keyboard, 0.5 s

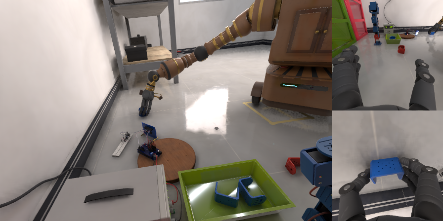R -195 466 914, -39 90 -20, 21 -13 -97, 65, tips 0 -45 145, 23 36 147, 0 38 147, -23 39 147. L 736 356 324, -99 7 -12, -12 10 99, 126, tips 0 76 145, 23 -74 147, 0 -74 147, -23 -74 147. Camera 493, -4 46 88, 100 10 0

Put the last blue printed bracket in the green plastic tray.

R> d1 r14 w1 x19 thumb 0 16 -5 index 0 -12 -3 middle 0 -15 -2 ring 0 -14 -3
